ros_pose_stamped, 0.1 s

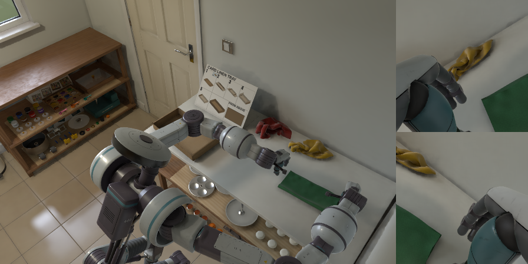R 814 -642 907, 14 2 -99, 97 18 14, 50, tips 21 23 153, 30 93 155, 5 93 155. L 767 -295 907, 14 1 -99, -98 -11 -14, 50, tips 22 -22 154, 30 -93 155, 6 -93 154. Base. Camera -260 -816 2293, 47 53 -71, 71 -70 -6
right_pose: {position: {x: 0.8136, y: -0.6420, z: 0.9066}, orientation: {x: 0.640, y: 0.765, z: 0.055, w: 0.047}}
right_gripper: {position: 0.0500}
right_thumb: {thumb_x: 0.0214, thumb_y: 0.0226, thumb_z: 0.1529}
right_index: {index_x: 0.0295, index_y: 0.0929, index_z: 0.1545}
right_middle: {middle_x: 0.0055, middle_y: 0.0930, middle_z: 0.1547}
left_pose: {position: {x: 0.7665, y: -0.2953, z: 0.9067}, orientation: {x: -0.742, y: 0.666, z: -0.050, w: 0.051}}
left_gripper: {position: 0.0504}
left_thumb: {thumb_x: 0.0218, thumb_y: -0.0222, thumb_z: 0.1536}
left_index: {index_x: 0.0295, index_y: -0.0928, index_z: 0.1546}
left_middle: {middle_x: 0.0062, middle_y: -0.0931, middle_z: 0.1545}
base: {forward: 0.0000, left: 0.0000, turn_left: 0.000}

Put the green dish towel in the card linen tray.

right_pose: {position: {x: 0.8145, y: -0.6421, z: 0.9049}, orientation: {x: 0.640, y: 0.765, z: 0.053, w: 0.045}}
right_thumb: {thumb_x: 0.0214, thumb_y: 0.0220, thumb_z: 0.1534}
right_index: {index_x: 0.0296, index_y: 0.0927, index_z: 0.1545}
right_middle: {middle_x: 0.0054, middle_y: 0.0934, middle_z: 0.1543}
left_pose: {position: {x: 0.7674, y: -0.2951, z: 0.9053}, orientation: {x: -0.743, y: 0.666, z: -0.047, w: 0.050}}
left_gripper: {position: 0.0501}
left_thumb: {thumb_x: 0.0216, thumb_y: -0.0220, thumb_z: 0.1536}
left_index: {index_x: 0.0296, index_y: -0.0931, index_z: 0.1546}
left_middle: {middle_x: 0.0062, middle_y: -0.0935, middle_z: 0.1546}
base: {forward: 0.0000, left: 0.0001, turn_left: 0.000}
